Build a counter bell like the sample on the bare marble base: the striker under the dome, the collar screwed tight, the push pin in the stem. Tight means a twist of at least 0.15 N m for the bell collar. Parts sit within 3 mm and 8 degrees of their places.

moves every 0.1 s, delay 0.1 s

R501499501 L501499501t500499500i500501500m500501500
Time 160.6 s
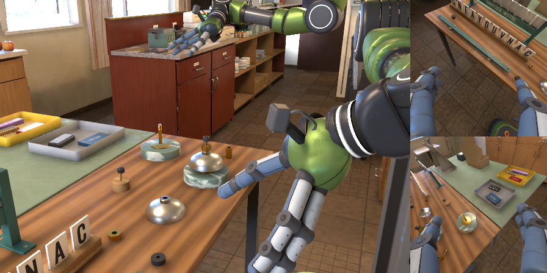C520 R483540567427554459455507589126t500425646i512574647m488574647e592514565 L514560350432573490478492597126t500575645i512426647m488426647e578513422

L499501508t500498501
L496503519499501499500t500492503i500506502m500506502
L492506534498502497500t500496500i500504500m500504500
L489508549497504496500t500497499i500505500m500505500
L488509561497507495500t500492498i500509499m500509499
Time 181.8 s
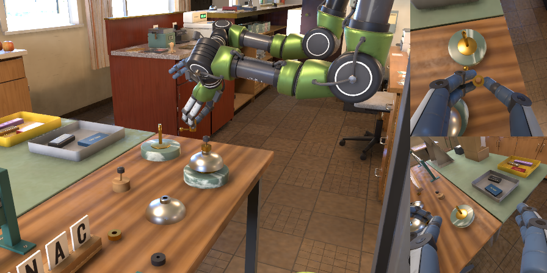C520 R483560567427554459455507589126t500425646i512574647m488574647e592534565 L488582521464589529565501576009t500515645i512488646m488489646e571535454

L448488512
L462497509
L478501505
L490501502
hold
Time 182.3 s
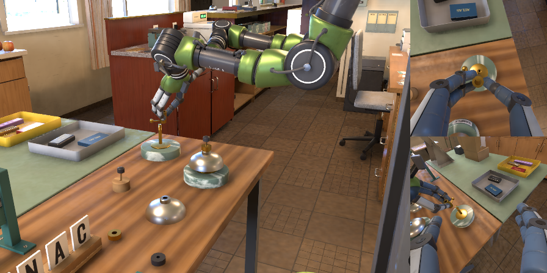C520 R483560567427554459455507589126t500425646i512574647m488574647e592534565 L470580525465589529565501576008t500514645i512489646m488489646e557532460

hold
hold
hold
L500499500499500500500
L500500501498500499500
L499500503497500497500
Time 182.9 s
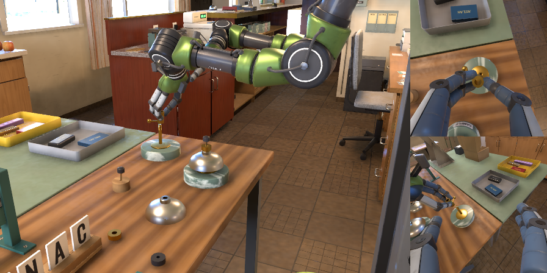C520 R483560567427554459455507589126t500425646i512574647m488574647e592534565 L470580525464589528565502576008t500514645i512489646m488489646e557531461

L498501504496500496500
L497501505496500495500
L497501506496500495500
L497500506496500495500
L498501505496500495500
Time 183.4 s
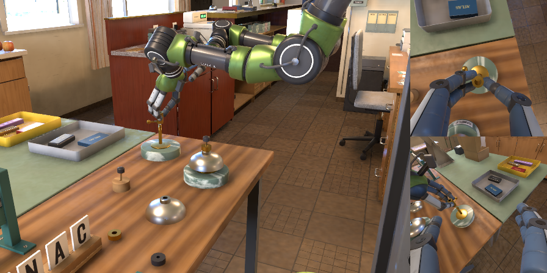C520 R483560567427554459455507589126t500425646i512574647m488574647e592534565 L468581527470592523565502576008t500514645i512489646m488489646e552529464

L499501504
L500502502498500498500
L500502501499500499500
L500502500
L501502499
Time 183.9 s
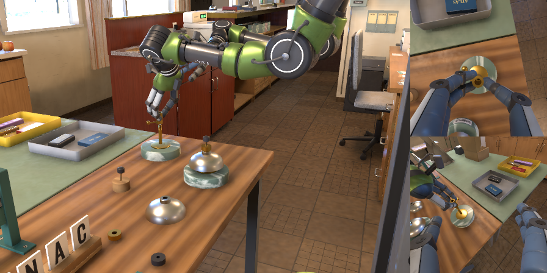C520 R483560567427554459455507589126t500425646i512574647m488574647e592534565 L468582529473594520565502576008t500514645i512489646m488489646e549528466

L501502499
L501503499
L501504499
L501504499
hold
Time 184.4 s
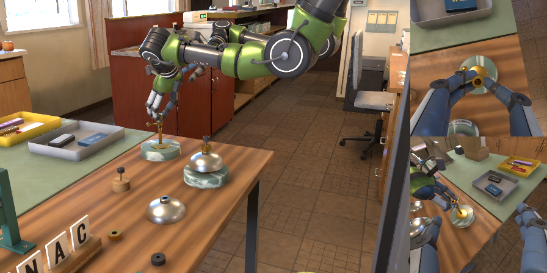C520 R483560567427554459455507589126t500425646i512574647m488574647e592534565 L468583529473594520565502576008t500514645i512489646m488489646e549528466

hold
L501500500
hold
hold
hold
L501509499
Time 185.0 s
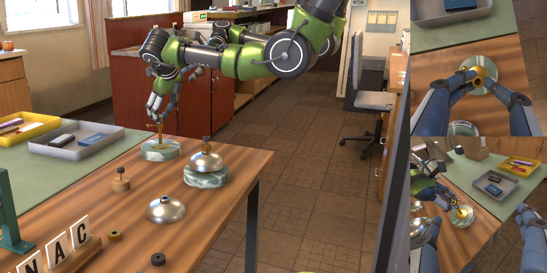C520 R483560567427554459455507589126t500425646i512574647m488574647e592534565 L468584529473594520565502576008t500514645i512489646m488489646e549527466

L501519499
L501528499
L501530499
L501528499
L501524499t500493497i500506498m500506498
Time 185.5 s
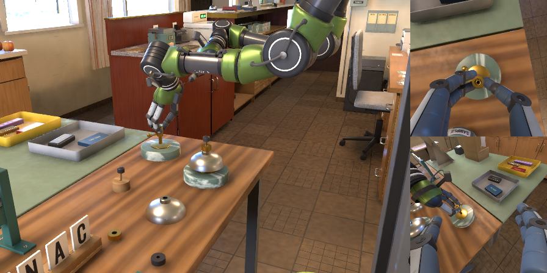C520 R483560567427554459455507589126t500425646i512574647m488574647e592534565 L468594529474594520565502576008t500514645i512489646m488489646e548527466

L501516499t500498499i500502499m500502499
L501508499t500501500i500499500m500499500
Lt500502500i500498500m500498500
L501500499500501500500t500503500i500497500m500496500
Lt500504500i500496500m500495500
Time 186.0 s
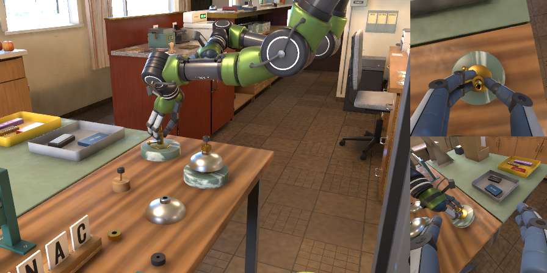C520 R483560567427554459455507589126t500425646i512574647m488574647e592534565 L468598529473594520565502576013t500517645i512486646m488487646e547527466

Lt500508500i500489500m500490500
Lt500506500i500491500
hold
L501497499
L501488499
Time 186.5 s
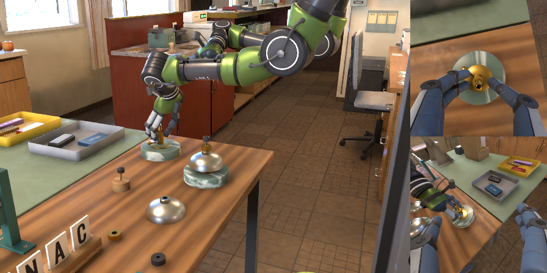C520 R483560567427554459455507589126t500425646i512574647m488574647e592534565 L468598529474594520566502575030t500524645i512477646m488477646e547526466

L501476497t500502500i500498500m500498500
L502466489500498500500m500498500
L504462476499497498500t500505500i500495500m500495500
L507474458498494496500t500506500i500494500m500494500
L509488444498492495500
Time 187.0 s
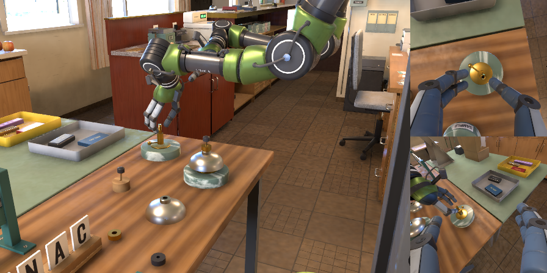C520 R483560567427554458455507589126t500425646i512574647m488574647e592534565 L468586523474595519563501577039t500529645i512472646m488473646e551529463

L511501434499490497500t500508500i500492500m500492500
L511506430500490500500t500504500i500496500m500495500
L512508428501490504500t500509500i500491500m500490500
L513508428502489507500t500504500i500496500m500496500
L513508428501489506500t500511500i500489500m500489500
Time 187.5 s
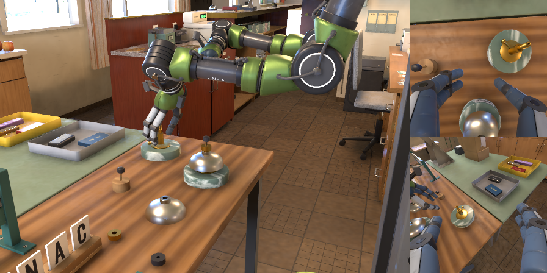C520 R483560567427554458455507589126t500425646i512574647m488574647e592534565 L472588496472595516552501585058t500538645i512463646m488463647e564534452

L512508429499489503500t500504500i500496500m500496500
L511508429497489498500t500510500i500489500m500489500
L511509429495489493500t500503500i500496500m500497500
L510508429494489488500t500511500i500489500m500490500
L510508430493489484500t500503500i500497500m500497500
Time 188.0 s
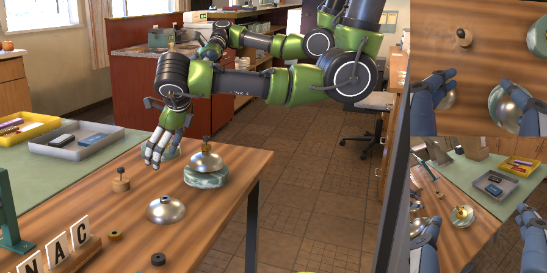C520 R483560567427554459455507589126t500425646i512574647m488574647e592534565 L477592467472596509539503592078t500548645i512453647m488453647e572536447

L509509434494489481500t500510500i500490500m500490500
L508510440495490481500t500509500i500491500m500490500
L506513453496492482500
L504515467497494486500
L503512481498496490500
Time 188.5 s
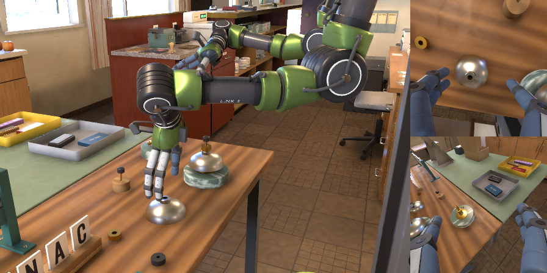C520 R483560567427554459455507589126t500425646i512574647m488574647e592534565 L480597445495600501528500596101t500560645i512441647m488441647e562534443

hold
hold
hold
hold
L500499500
L500501500
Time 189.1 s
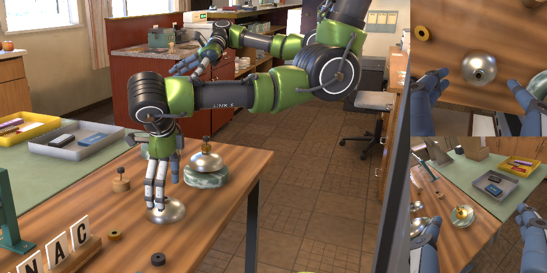C520 R483560567427554459455507589126t500425646i512574647m488574647e592534565 L480598443500600500526500597102t500560645i512441647m488441647e560533442

L499511500
L499522501
L499530501
L500531501
L501522500
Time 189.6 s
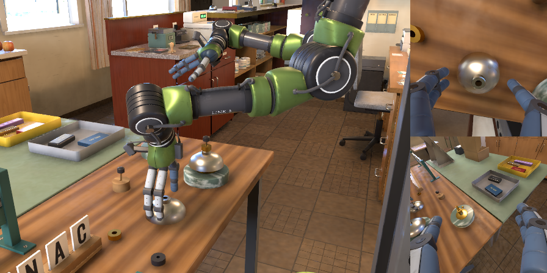C520 R483560567427554459455507589126t500425646i512574647m488574647e592534565 L480607443500600500526500597102t500560645i512441647m488441647e558533442

L501512500499500501500
hold
Lt500495500i500504500m500503500
Lt500494500i500505500m500504500
Lt500494500i500505500m500504500
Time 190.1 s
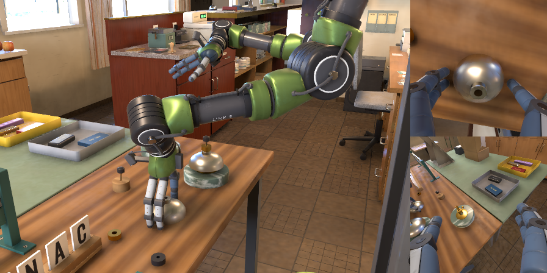C520 R483560567427554459455507589126t500425646i512574647m488574647e592534565 L480610443499600499526501597096t500557645i512444647m488442647e558532442

Lt500494500i500505500m500505500
Lt500494500i500505500m500505500
Lt500494500i500505500m500505500
Lt500499500i500505500m500505500
Li500505500m500505500
Li500501500m500505500
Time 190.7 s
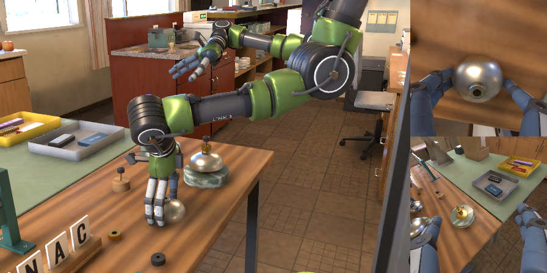C520 R483560567427554459455507589126t500425646i512574647m488574647e592534565 L480610443499600499526501597084t500552645i512450646m488450646e558532442

Lm500505500
Lt500498500i500501500m500501500
Lt500490500i500507500m500506500
Lt500481499i500514500m500512500
L501498501t500477498i500518499m500517499
L500489503m500517500
L499478509t500478498i500520499m500519499
L497470523501501500500
L496467539
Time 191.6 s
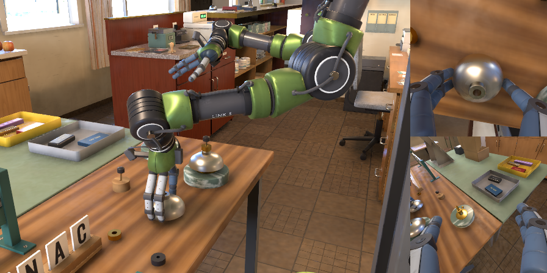C520 R483560567427555459455507589126t500425646i512574647m488574647e592534565 L479605446499600499526501597080t500548645i512451646m488451646e559533443

L494470553
L492473562
L491476566
L491477568
L492479568501501500500
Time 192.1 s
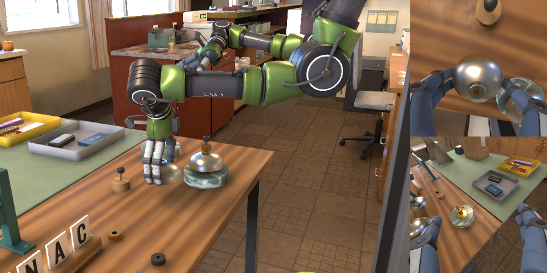C520 R483560567427555459455507589126t500425646i512574647m488574647e592534565 L476595469500600499527501596080t500548645i512451646m488451646e557533449

L492479568
L491478569
L491478569
L491478569
L492478568501501500500
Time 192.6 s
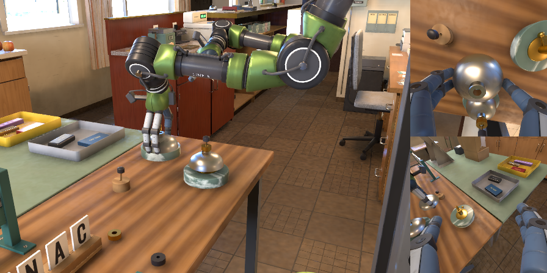C520 R483560567427554459455507589126t500425646i512574647m488574647e592534565 L472587496500600500527500596080t500548645i512451646m488451646e551530457

L492478568
L491479568
L492481566
L492486561
L495503544
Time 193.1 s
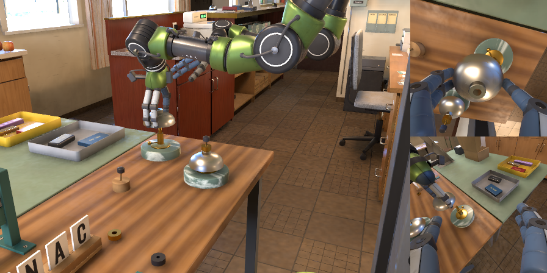C520 R483560567427554459455507589126t500425646i512574647m488574647e592534565 L468579523500600500528500596080t500548645i512451646m488451646e541523468

L498520525
L500531510
L501532502
L501522499
L501512499
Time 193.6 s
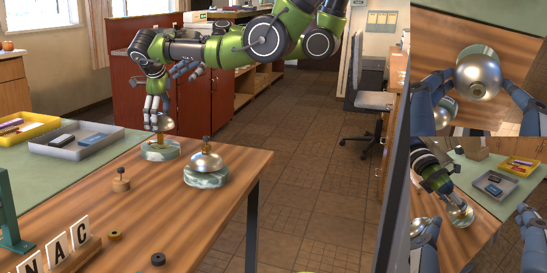C520 R483560567427554459455507589126t500425646i512574647m488574647e592534565 L467589529500600500528500596080t500548645i512451646m488451646e538520472

hold
hold
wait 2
L501500499
L502502499
L502503499
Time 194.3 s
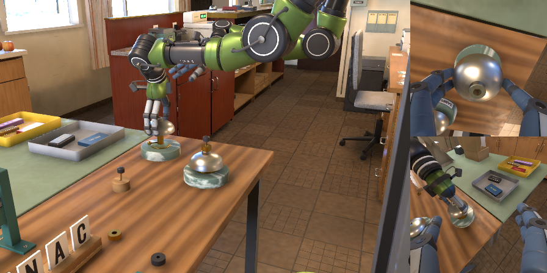C520 R483560567427554459455507589126t500425646i512574647m488574647e592534565 L467591529500600500528500596080t500548645i512451646m488451646e538520472

L502503499
L502503499
L501502499
L501502499
L501502499
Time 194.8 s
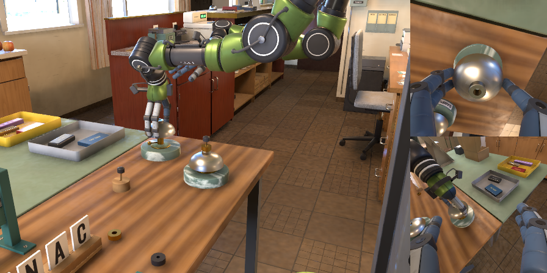C520 R483560567427554459455507589126t500425646i512574647m488574647e592534565 L467592529500600500528500596080t500548645i512451646m488451646e538520472

L501503499
L501503499
L501504499
L501505499
L501506499
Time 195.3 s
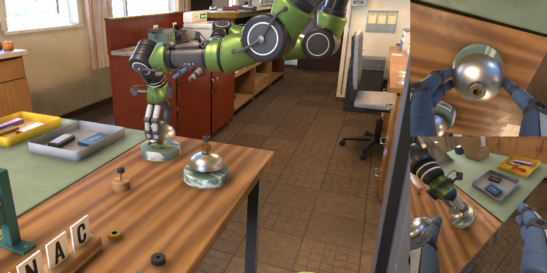C520 R483560567427554459455507589126t500425646i512574647m488574647e592534565 L467594529500600500528500596080t500548645i512451646m488451646e538520473

L501506499
L501506500
L501505499
L501505499
L501505499
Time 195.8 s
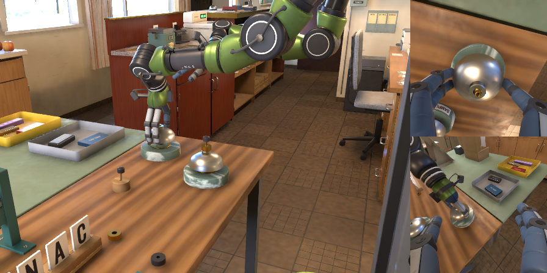C520 R483560567427554459455507589126t500425646i512574647m488574647e592534565 L467597529500600500528500596080t500548645i512451646m488451646e537519473

L501506499
L501506500
L500504500
L501502499
hold
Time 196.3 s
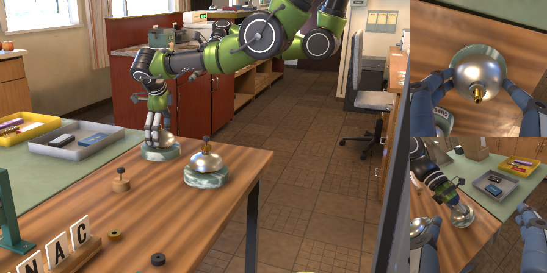C520 R483560567427554459455507589126t500425646i512574647m488574647e592534565 L467599529500600500528500596080t500548645i512451646m488451646e536518473

hold
hold
L501499499
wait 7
L501500499500501500500t500484500i500514500m500513500
L501501499t500495500i500504500m500504500
Lt500501500i500499500m500499500
